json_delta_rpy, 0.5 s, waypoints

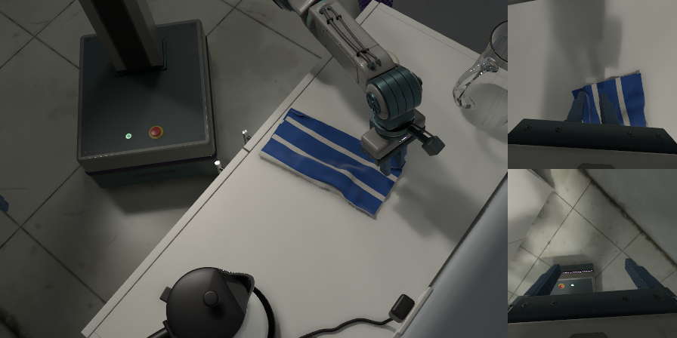R 599 -239 749, 0 0 -100, 0 -100 0, 110. L 663 634 841, 15 8 -98, 50 -86 1, 24. Camera 1101 413 1839, -42 -4 -91, 10 99 -9

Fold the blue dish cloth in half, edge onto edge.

{"right": {"position": {"x": 0.0, "y": 0.1, "z": 0.0}, "rotation": {"roll": 0.1, "pitch": -0.1, "yaw": 0.0}}, "left": {"position": {"x": -8.8, "y": 5.2, "z": -2.0}, "rotation": {"roll": 0.2, "pitch": 0.0, "yaw": 16.4}}}
